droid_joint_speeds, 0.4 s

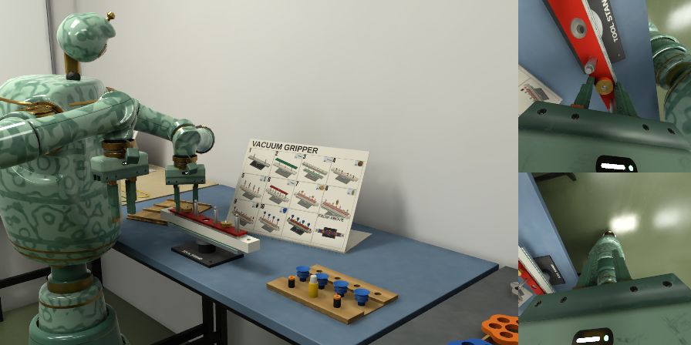R joints 101 87 -82 141 -121 121 -127, 290 -337 231, 0 0 -100, -65 -76 0, 28. L joints 71 25 -77 124 120 -132 -116, 335 67 117, -1 1 -100, -98 -20 1, 37. Torso joints 355. Base. Camera 689 -1479 586, -9 97 -23, 100 9 -1

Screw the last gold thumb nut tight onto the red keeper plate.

[0.00, 0.00, 0.00, 0.00, 0.00, 0.00, 0.00, 0.75, 0.29, 0.04, -0.29, 0.00, -0.12, 0.44, 1.83, 0.66, 0.001, 0.000, 0.000, 0.000]
